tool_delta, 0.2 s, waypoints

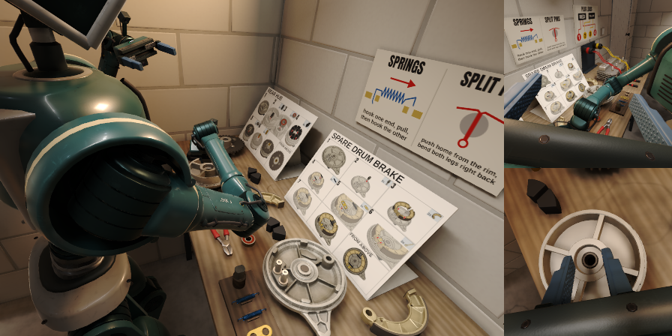R -127 492 806, -6 81 58, 100 0 10, 35. L -267 143 781, 81 7 -58, -58 25 -77, 110. Base. Camera 1454, 4 54 84, 100 -7 0

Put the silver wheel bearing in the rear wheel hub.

R471516474491497513519 L500500500 B500500500
